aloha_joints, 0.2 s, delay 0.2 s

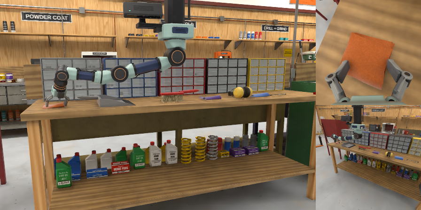R joints 1 68 30 -30 -83 69, 704 -131 909, 23 -50 -84, -94 -35 -6, 96. Torso joints 149. Base. Camera 579 1427 1132, -31 -94 -15, -95 31 -1
[0.024, 1.195, 0.525, -0.518, -1.454, 1.202, 1.00, 0.149, 0.000, 0.000, 0.000]

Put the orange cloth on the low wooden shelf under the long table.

[0.023, 1.184, 0.540, -0.515, -1.460, 1.200, 0.94, 0.149, 0.000, 0.000, 0.000]
